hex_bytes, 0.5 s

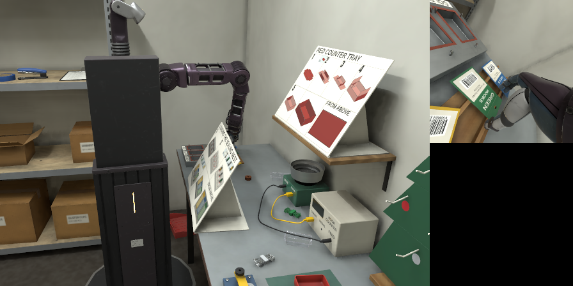R 98 656 1685, 16 99 5, -23 -1 97, 66, tips 13 1 105, 20 79 105, 5 80 105, -8 34 54, -18 33 49. Base. Camera 705, 0 35 94, 100 -1 0

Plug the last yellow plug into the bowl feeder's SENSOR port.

8B26137BF8BB82BCF72D18008008008008008008007F0809800800800800800800800800800
